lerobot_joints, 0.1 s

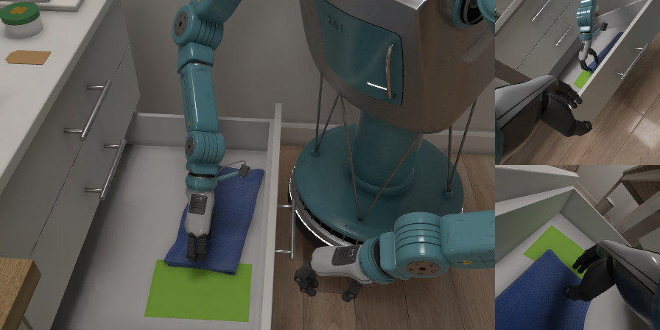R joints 52 27 -74 82 9 -32 39, 523 -76 335, 2 2 -100, 80 60 2, 41, tips 15 19 124, 21 74 126, 4 74 125. L joints 68 70 -81 117 66 -30 -14, 478 233 495, 0 0 -100, -49 87 0, 41, tips 15 -19 124, 21 -74 125, 4 -75 125. Torso joints 21. Camera 862 479 1227, -45 -54 -71, -76 65 -1
{"right_j1.pos": 51.5, "right_j2.pos": 27.4, "right_j3.pos": -74.4, "right_j4.pos": 81.9, "right_j5.pos": 9.4, "right_j6.pos": -32.4, "right_j7.pos": 38.6, "right_grip.pos": 42, "right_thumb_x.pos": 15.4, "right_thumb_y.pos": 18.8, "right_thumb_z.pos": 124.4, "right_index_x.pos": 21.1, "right_index_y.pos": 74.4, "right_index_z.pos": 125.6, "right_middle_x.pos": 4.4, "right_middle_y.pos": 74.4, "right_middle_z.pos": 125.3, "left_j1.pos": 68.4, "left_j2.pos": 69.8, "left_j3.pos": -80.7, "left_j4.pos": 116.7, "left_j5.pos": 66.4, "left_j6.pos": -29.7, "left_j7.pos": -14.3, "left_grip.pos": 42, "left_thumb_x.pos": 15.1, "left_thumb_y.pos": -18.8, "left_thumb_z.pos": 124.3, "left_index_x.pos": 21.2, "left_index_y.pos": -74.3, "left_index_z.pos": 125.2, "left_middle_x.pos": 4.2, "left_middle_y.pos": -74.5, "left_middle_z.pos": 125.0, "t1.pos": 20.7}

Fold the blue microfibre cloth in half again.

{"right_j1.pos": 50.6, "right_j2.pos": 26.0, "right_j3.pos": -74.0, "right_j4.pos": 78.5, "right_j5.pos": 7.8, "right_j6.pos": -30.3, "right_j7.pos": 38.7, "right_grip.pos": 42, "right_thumb_x.pos": 15.4, "right_thumb_y.pos": 18.3, "right_thumb_z.pos": 124.2, "right_index_x.pos": 21.1, "right_index_y.pos": 74.7, "right_index_z.pos": 125.8, "right_middle_x.pos": 4.4, "right_middle_y.pos": 74.3, "right_middle_z.pos": 125.3, "left_j1.pos": 68.4, "left_j2.pos": 69.8, "left_j3.pos": -80.7, "left_j4.pos": 116.7, "left_j5.pos": 66.4, "left_j6.pos": -29.7, "left_j7.pos": -14.3, "left_grip.pos": 43, "left_thumb_x.pos": 15.4, "left_thumb_y.pos": -18.7, "left_thumb_z.pos": 124.0, "left_index_x.pos": 21.5, "left_index_y.pos": -74.2, "left_index_z.pos": 125.2, "left_middle_x.pos": 4.6, "left_middle_y.pos": -74.6, "left_middle_z.pos": 124.8, "t1.pos": 20.7}
